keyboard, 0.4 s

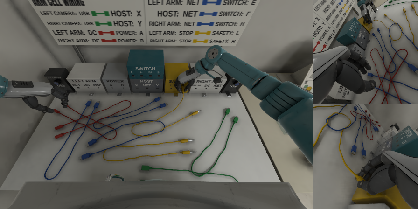R 138 493 437, 1 100 5, -100 1 -2, 7, tips 16 36 124, 25 58 125, 7 58 125. L -362 373 247, 0 100 0, -77 0 -64, 27, tips 15 -26 124, 24 -68 125, 6 -68 125. Base. Head 0 55. Camera 546, 0 82 57, 100 0 0

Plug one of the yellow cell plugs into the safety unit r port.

R> r10 s4 z2 thumb -1 -33 15 index 4 19 7 middle 3 17 8
